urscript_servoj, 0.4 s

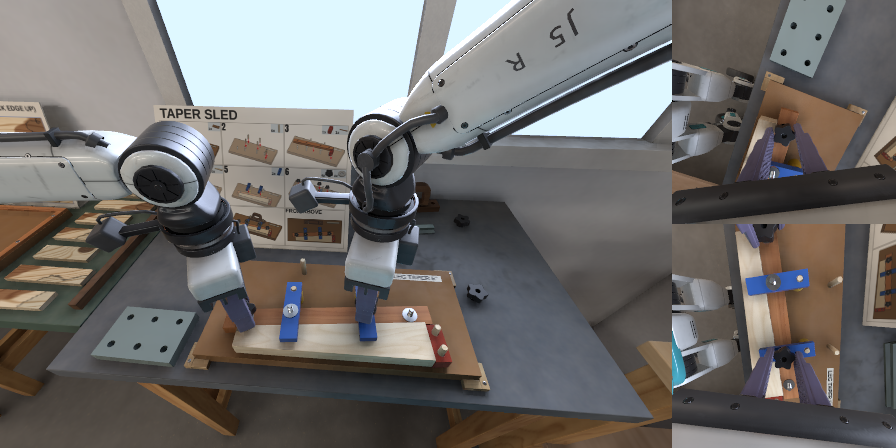R joints 148 -2 -141 111 -26 45 158, 363 -37 86, 0 0 -100, 97 -24 0, 34. L joints 104 45 -98 125 99 -86 -164, 353 158 67, 0 0 -100, 89 46 0, 34. Torso joints 325. Base. Camera 153 3 440, 74 2 -67, 3 -100 0
servoj([2.5817, -0.0349, -2.4527, 1.9404, -0.4550, 0.7858, 2.7640]) # right
rq_move(187) # right
servoj([1.8084, 0.7915, -1.7021, 2.1841, 1.7310, -1.5077, -2.8617]) # left
rq_move(186) # left
set_torso([0.325])
set_base([0.000, 0.000, 0.0000])

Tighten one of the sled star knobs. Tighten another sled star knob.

servoj([2.5846, -0.0389, -2.4548, 1.9407, -0.4492, 0.7832, 2.7788]) # right
rq_move(157) # right
servoj([1.8069, 0.7918, -1.7016, 2.1802, 1.7308, -1.5085, -2.8787]) # left
rq_move(156) # left
